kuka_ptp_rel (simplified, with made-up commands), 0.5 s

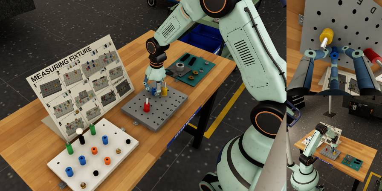R joints 7 30 106 2 36 -94, 467 -60 890, 0 0 -100, 8 100 0, 17, tips 0 -16 146, 14 8 146, -15 9 146. Torso joints 281. Base. Camera 4 610 1619, 45 -57 -69, -78 -63 1

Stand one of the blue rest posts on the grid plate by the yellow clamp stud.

PTP_REL {A1 0.00, A2 0.69, A3 -0.04, A4 0.03, A5 -0.64, A6 -0.04}
GRIP(17.3)
SET_thumb({thumb_x 0.0, thumb_y -6.1, thumb_z 1.7})
SET_index({index_x 6.9, index_y 3.7, index_z 3.0})
SET_middle({middle_x -6.9, middle_y 4.3, middle_z 2.6})
